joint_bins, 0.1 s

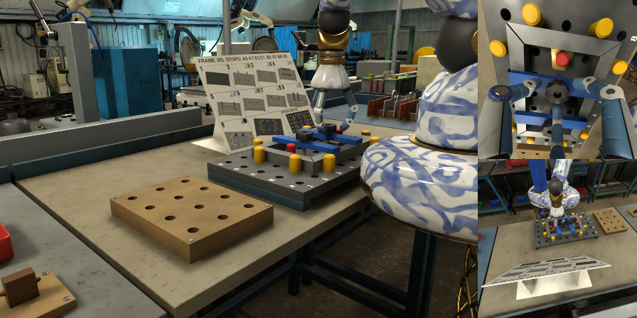R joints 9 28 -59 132 39 39 149, 223 -286 99, 0 0 -100, -40 91 0, 56, tips 0 -36 147, 31 18 146, -31 18 146. Torso joints 594. Base. Camera 432 638 298, 2 -96 -29, -100 -1 -2

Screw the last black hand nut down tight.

137 123 139 128 118 125 98 101 128 128 128 128 128 128 128 128 128 128 128 128 128
